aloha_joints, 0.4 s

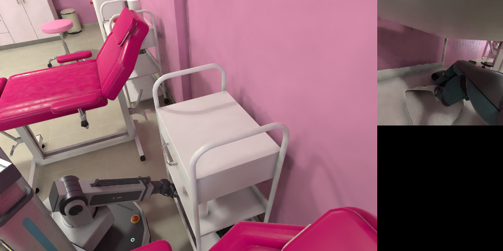R joints 32 57 28 87 44 -29, 478 -418 183, 44 -49 -75, -31 -87 39, 2, tips 16 42 119, 24 59 122, 6 58 122, -8 29 64, -17 31 56. Torso joints 60. Camera -300 -795 1453, 68 36 -63, 42 -90 -7
[0.550, 0.992, 0.028, 1.524, 0.769, -0.507, 0.02, 0.016, 0.042, 0.119, 0.024, 0.059, 0.122, 0.006, 0.058, 0.122, -0.008, 0.029, 0.064, -0.017, 0.031, 0.056, 0.060]

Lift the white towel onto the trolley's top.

[0.485, 0.976, 0.025, 1.546, 1.121, -0.497, 0.00, 0.017, 0.053, 0.115, 0.022, 0.051, 0.120, 0.006, 0.050, 0.119, -0.008, 0.029, 0.063, -0.017, 0.031, 0.057, 0.060]
